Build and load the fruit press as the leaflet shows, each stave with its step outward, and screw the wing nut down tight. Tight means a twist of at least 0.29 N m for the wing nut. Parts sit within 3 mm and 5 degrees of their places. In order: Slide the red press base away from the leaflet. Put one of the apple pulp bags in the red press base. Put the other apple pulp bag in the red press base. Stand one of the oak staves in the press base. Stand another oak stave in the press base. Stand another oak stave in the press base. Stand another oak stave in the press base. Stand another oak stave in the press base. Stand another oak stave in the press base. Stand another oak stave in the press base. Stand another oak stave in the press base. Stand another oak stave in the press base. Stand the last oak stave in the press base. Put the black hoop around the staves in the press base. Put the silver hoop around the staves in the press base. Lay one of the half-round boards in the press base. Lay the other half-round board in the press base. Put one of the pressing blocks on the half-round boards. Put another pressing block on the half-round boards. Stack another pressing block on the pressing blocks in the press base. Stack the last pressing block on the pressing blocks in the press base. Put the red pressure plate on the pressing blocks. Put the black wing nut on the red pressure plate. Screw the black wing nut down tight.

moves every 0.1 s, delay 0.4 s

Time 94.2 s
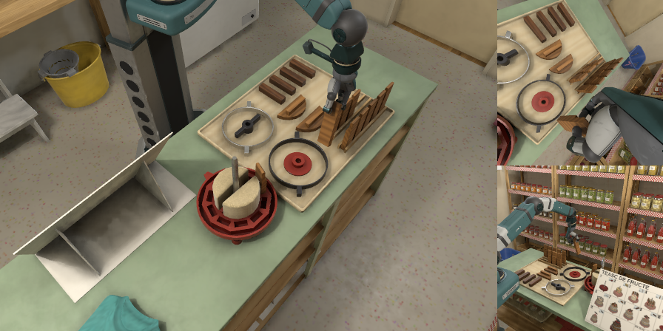C556 R545690410467579447564559549008t518530606i518561607m506545563e485610480

R463522458502525497500
R470525474502517499500
R476526487503510501500
R483522496503504502500
R488517499502501502500
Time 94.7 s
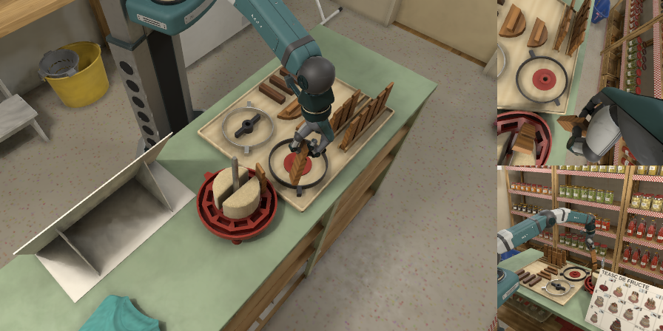C556 R525698384450583474585552505008t518530606i518561607m506545563e478629465

R493510500
hold
R500500501500500500500
hold
hold
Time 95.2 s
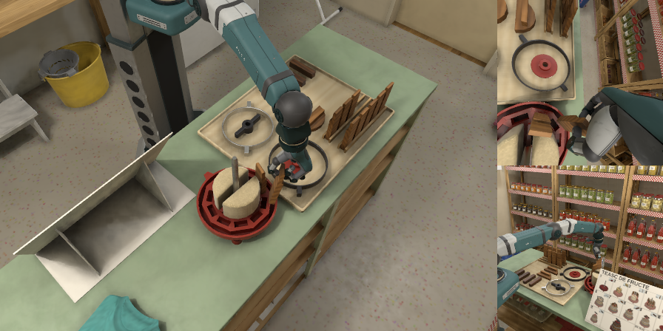C556 R515709379447583485584554496008t518530606i518561607m506545563e475638461

R497503500500502500500
R493507501499503499500
R489510501499504499500
R489511500499503499500
R492511500500502500500
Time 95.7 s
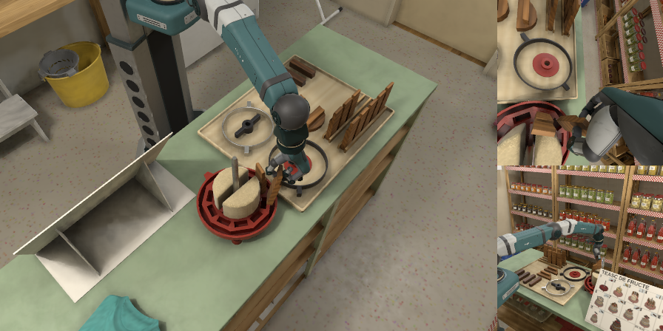C556 R514710380447583485584554496008t518530606i518561607m506545563e474637461

R497509499500501500500
R499505500
hold
hold
hold
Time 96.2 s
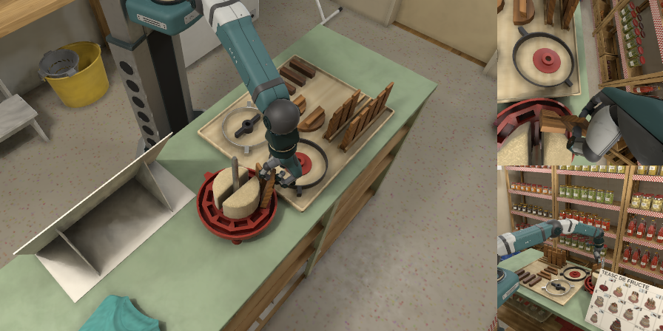C556 R510715380447584487585553491008t518530606i518561607m506545563e473633461

R501500502
R503499503
R505500503
R507501502
R505501501
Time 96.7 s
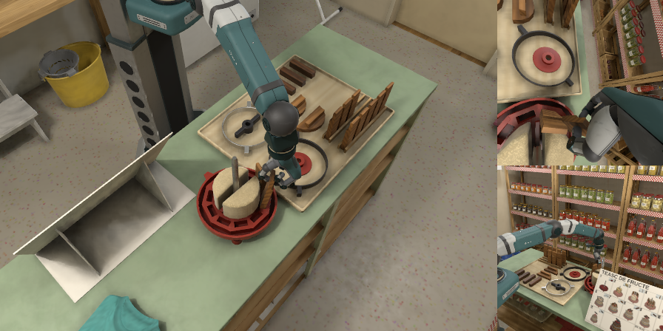C556 R510716380447584487585553491008t518530606i518561607m506545563e473633461

R502501500
R499503499t499504498i501498499
R497505499
R495505498501502500500
R493505496501503500500
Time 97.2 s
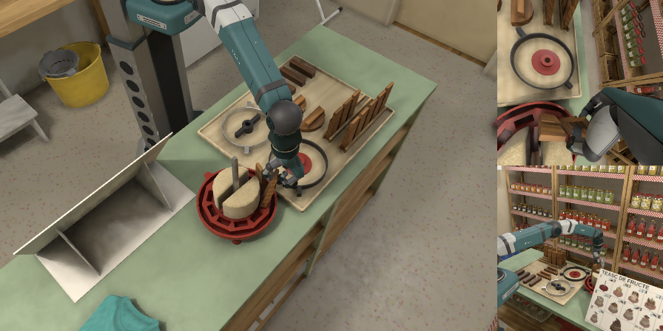C556 R512716381447584487585552491008t518530606i518560607m506546563e474634461

R493505495501503500500
R493506495500502500500
R493507495500502499500
R493507495500502499500
R493506497500503500500
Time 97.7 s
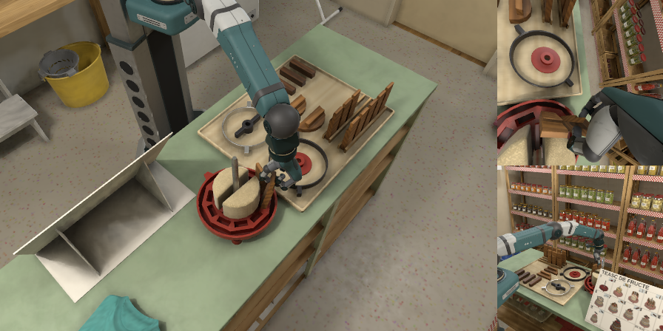C556 R510717379446584490584553489008t518531607i519561607m506545563e473636460

R493504500501503500500
R493505501
R494507500
R495506500
hold
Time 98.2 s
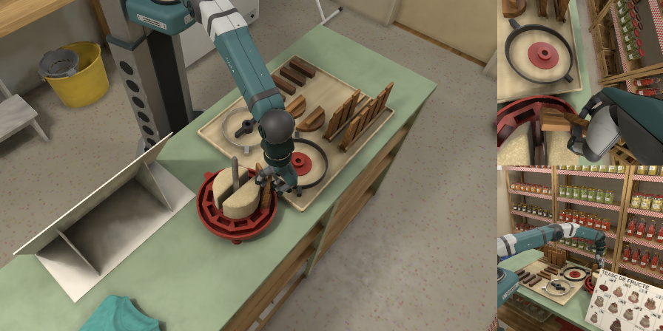C556 R507719378447584492584552485008t518531607i519563607m506545563e471637459

hold
Rt500503498i500496499
Rt500501499i500498500
Rt500499500i500501500
Rt500497500i500503500
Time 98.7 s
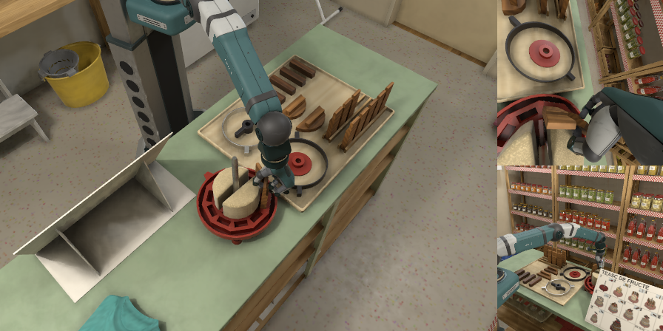C556 R506721378446584492584552485009t518530607i518563607m506545563e471637459

Ri500503500
hold
R499499500i500499500
R500493499i500499500
R501484498t500499500m500500501
R500475499m500499505
R500467500i500501500m500499506
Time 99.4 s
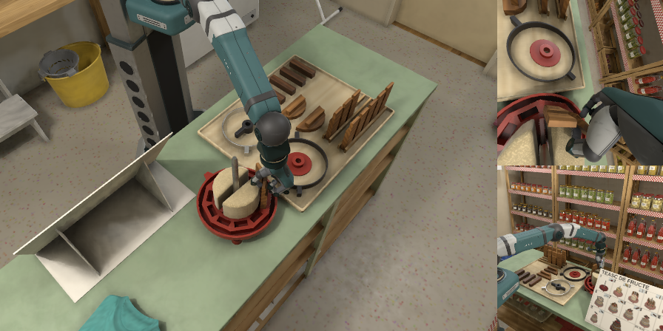C556 R506721378446584493584552485014t518528607i518566607m506545563e471637459

R499456505i499501501m500500506
R498448512m500500506
R495441517m500499505
R492439519
R489440519m500500502
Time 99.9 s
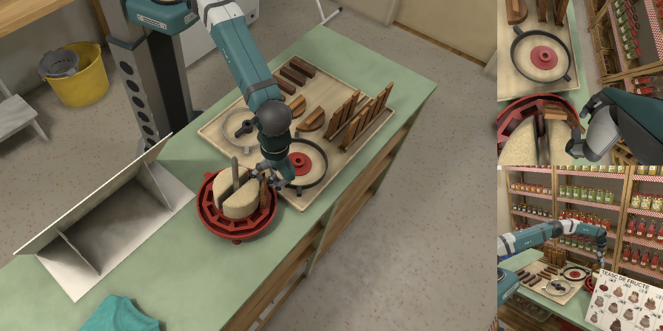C556 R506707378446584492584552485014t518527607i518566607m506544569e470629461

R487442520501500501500
R488449520
R490458518
R493469513
R496479508
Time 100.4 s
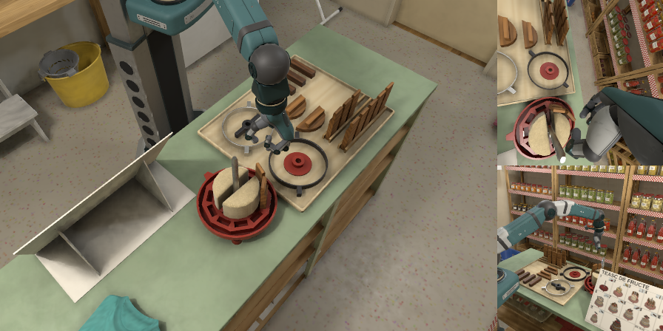C556 R501677388446584492584552485014t518527607i517567608m506543574e465603471

R498490504
hold
hold
hold
B500500504
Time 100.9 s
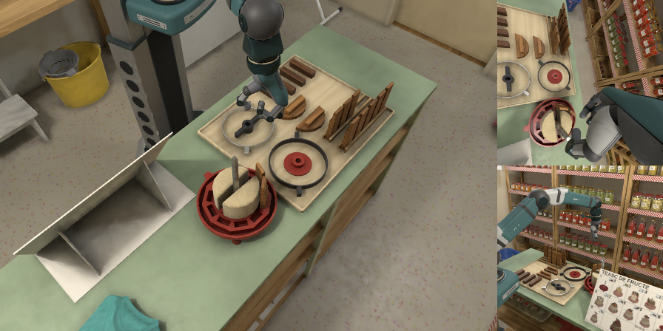C556 R498662394446584492584552485014t518527607i517567608m506544574e462594477

B500500514
B500500529
R502500501 B500500544
B500500557
R501500501 B500500567
B500500573
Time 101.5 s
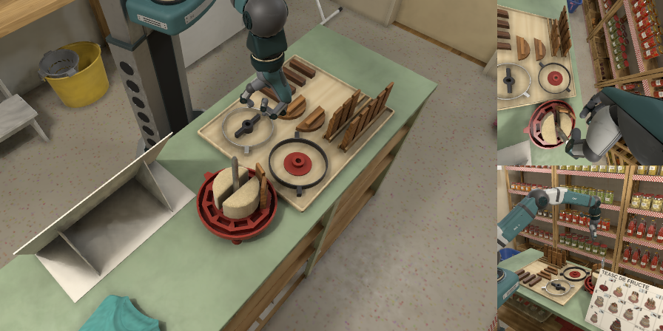C556 R503663397446584491584553489014t518527607i517567608m506544574e464594479

B500500576
R501500501 B500500576
B500500572
R500500500 B500500564
B500500554
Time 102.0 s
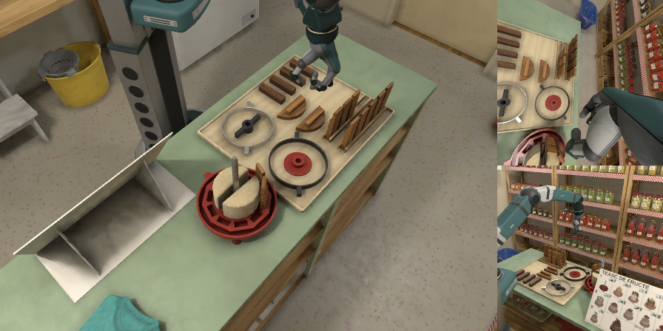C556 R535663421450584478585553509014t518527607i517567608m506544574e478594491

R499500499500500500500 B500500541
B500500526
R499500499 B499500511
R499500498 B491500502
B476500498
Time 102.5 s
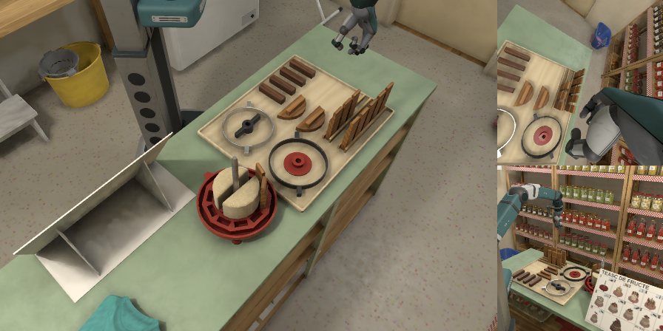C556 R559663449456584468581553527014t518527607i517567608m506544574e487594505

B461500499
B449500499
B442500500
B440500500
B444500500
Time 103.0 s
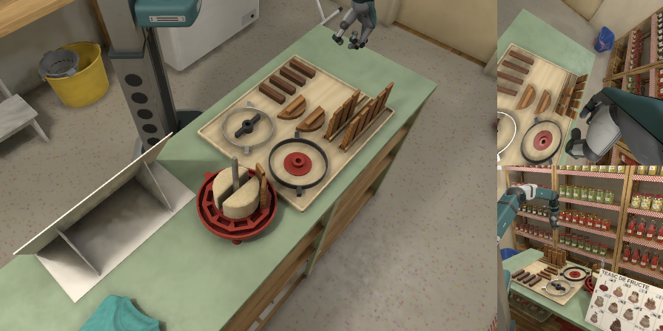C556 R552663450456584467580553528014t518527607i517567608m506544574e479594506

B453500500
B465500500
B481500500
B494500497
B500500490
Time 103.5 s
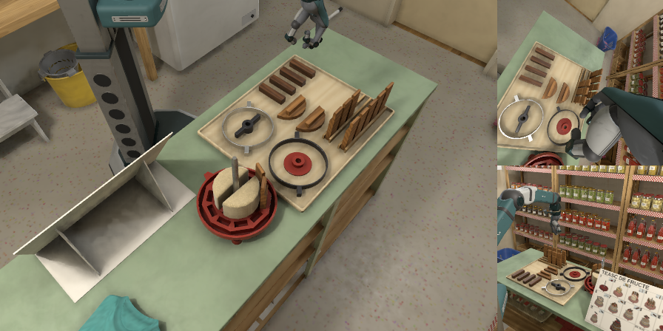C556 R523662450457584467580552528014t518527607i517567608m506544574e451594505

B501500479
R498499499 B500500467
B500500456
R500500499 B500500447
R500500499 B500500439
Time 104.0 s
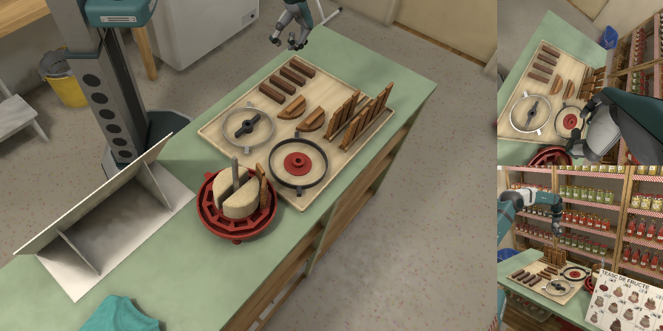C556 R516663446456584468581553526014t518527607i517567608m506544574e445594503

B500500433
B500500426
R499500500 B500500421
B500500418
R499500499 B500500417
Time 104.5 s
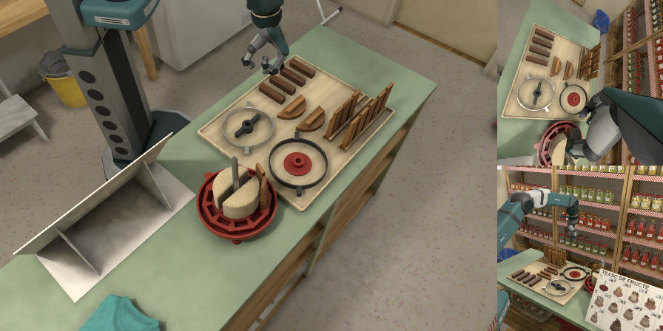C556 R495662421450584478584553510014t518527607i517567608m506544574e437594491

B500500416
B500500416
B500500419
B500500423
B500500429
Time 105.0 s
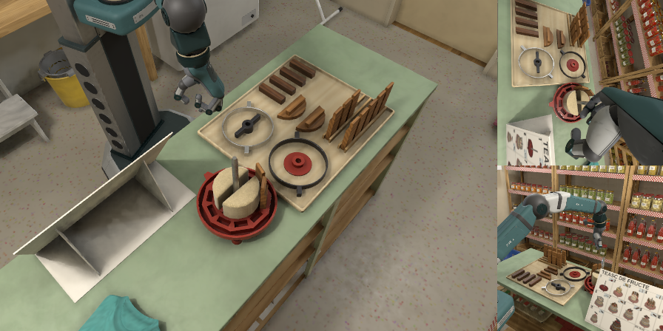C556 R455663392446584493584553485014t518527607i517567608m506544574e420594476

B500500436
B500500443
R501500501 B500500452
B500500462
B500500473
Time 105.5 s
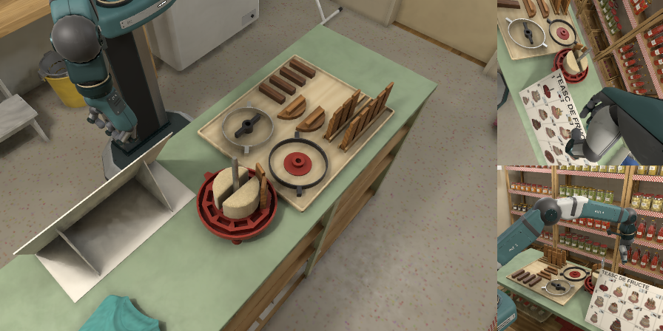C556 R413663377446584507577553463014t518527607i517567608m506544574e401594467

R501499500 B500500484
R502499500 B502500494
B512500499
B527500500
B542500500
